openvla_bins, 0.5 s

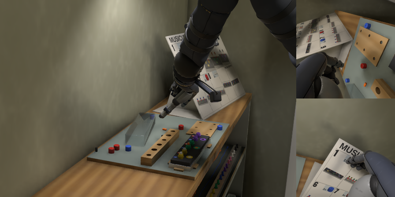R 169 -188 1407, -3 96 27, -74 -20 65, 96, tips 15 -12 123, 21 106 124, 4 106 125, -13 107 122, -28 104 102. L 74 30 1247, -48 68 56, -56 25 -79, 71, tips 15 12 123, 15 -104 124, 7 -44 74, -10 -40 66, -22 -39 59. Camera 446, 3 -96 -27

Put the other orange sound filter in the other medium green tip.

128 128 128 128 128 128 255 128 128 128 128 128 128 128 128 128 128 128 128 128 128 128 124 133 135 114 126 105 154 128 121 129 128 134 129 128 128 127 128 128 127 128 128 128
